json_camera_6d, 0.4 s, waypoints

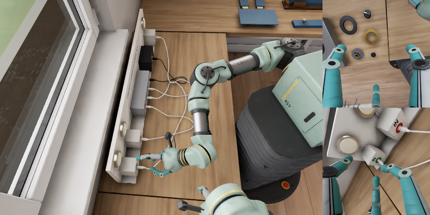R -37 223 868, -75 28 60, 66 43 62, 57, tips 0 -68 147, 18 10 146, -18 10 147. L 144 317 619, 4 51 86, -29 -82 50, 142, tips 0 82 147, 71 -41 147, -71 -41 147. Base. Camera 1690, -4 -51 -86
{"right": {"position": [-0.037, 0.223, 0.868], "rotation": [0.082, -0.858, 0.506, 0.657, 0.428, 0.620], "gripper": 0.057, "thumb": [0.000, -0.068, 0.147], "index": [0.018, 0.010, 0.146], "middle": [-0.018, 0.010, 0.147]}, "left": {"position": [0.144, 0.317, 0.619], "rotation": [-0.956, 0.270, -0.112, -0.289, -0.817, 0.499], "gripper": 0.142, "thumb": [0.000, 0.082, 0.147], "index": [0.071, -0.041, 0.147], "middle": [-0.071, -0.041, 0.147]}, "base": [0.000, 0.000, 0.000]}

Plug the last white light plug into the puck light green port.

{"right": {"position": [-0.027, 0.218, 0.866], "rotation": [0.082, -0.859, 0.505, 0.658, 0.428, 0.620], "gripper": 0.074, "thumb": [0.000, -0.052, 0.147], "index": [0.040, 0.023, 0.147], "middle": [-0.040, 0.023, 0.147]}, "left": {"position": [0.144, 0.317, 0.619], "rotation": [-0.956, 0.270, -0.112, -0.289, -0.816, 0.500], "gripper": 0.142, "thumb": [0.000, 0.082, 0.147], "index": [0.071, -0.041, 0.147], "middle": [-0.071, -0.041, 0.147]}, "base": [0.000, 0.000, 0.000]}
